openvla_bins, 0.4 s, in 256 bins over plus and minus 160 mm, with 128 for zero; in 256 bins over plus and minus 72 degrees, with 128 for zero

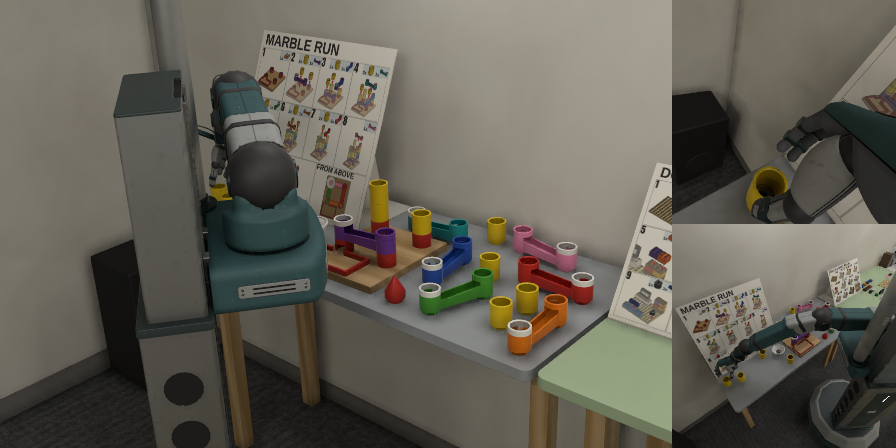R -300 -121 2263, -29 84 46, 23 -40 89, 56, tips 15 11 124, 21 82 125, 4 82 125. Base. Camera 855, -6 -92 -40

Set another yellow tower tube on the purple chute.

128 147 136 128 128 128 128 129 133 128 128 125 128 128 126 128 128 128 128
